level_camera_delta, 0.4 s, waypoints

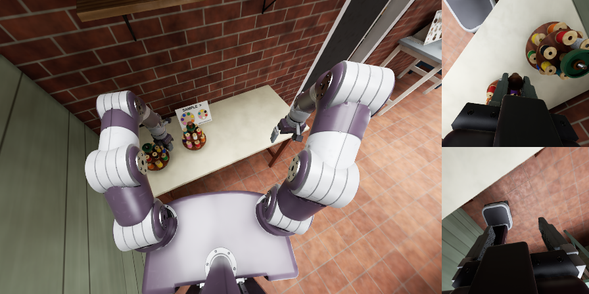R 295 609 406, 0 100 0, 100 0 10, 94. L -298 750 443, 0 100 1, -88 0 48, 30. Base. Camera 1741, 0 86 51, 100 0 0

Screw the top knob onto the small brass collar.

R500500500500500500500 L412449502500474500490 B500500500
